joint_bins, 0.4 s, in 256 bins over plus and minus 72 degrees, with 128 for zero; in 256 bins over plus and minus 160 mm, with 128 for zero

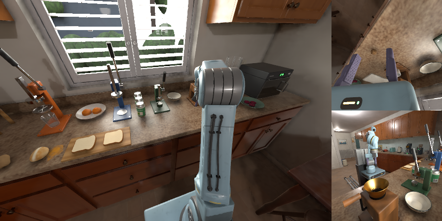R joints 11 21 -18 88 -18 86 -20, 512 -201 191, 0 1 -100, 58 81 1, 58. Torso joints 480. Camera 23 159 569, 77 -24 -59, -30 -95 0

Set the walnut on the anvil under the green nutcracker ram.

139 150 125 114 139 120 135 195 128
